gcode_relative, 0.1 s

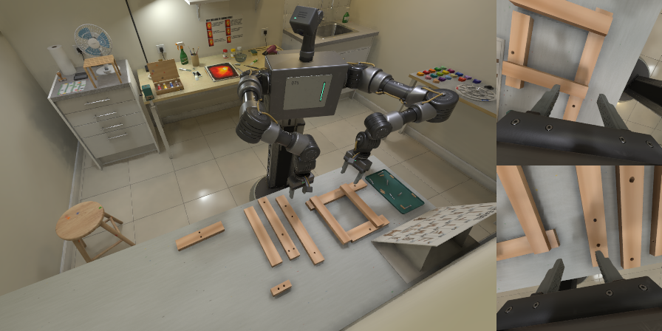R 479 -92 109, 2 1 -100, 30 -96 0, 59. L 440 167 149, 9 -10 -99, -93 -37 -5, 70. Base. Camera 1086 -380 975, -69 6 -73, 11 99 -2

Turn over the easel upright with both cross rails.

T1 G91 G1 X0.8 Y-5.7 Z3.5
T2 G91 G1 X0.8 Y-8.5 Z-19.0 A1.1 B1.1 C-1.1 S70.3
